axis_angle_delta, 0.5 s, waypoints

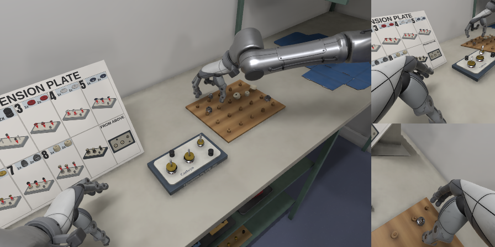R 669 -359 74, 0 0 -100, 95 31 0, 70, tips 11 6 134, 26 93 136, 7 93 135, -11 43 71. L 532 127 78, -6 -45 -89, -91 40 -15, 104, tips 9 10 133, 25 -112 135, 6 -113 135, -11 -113 131. Base. Camera 189 160 601, 56 -47 -68, -67 -74 -4

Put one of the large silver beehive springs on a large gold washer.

right position: 0.0 0.1 -1.3; gripper: 3.6; thumb: 0.4 1.9 0.0; index: 0.0 -1.5 0.0; middle: 0.0 -1.5 0.0; ring: 0.0 0.0 0.0
left position: 0.0 0.0 0.0
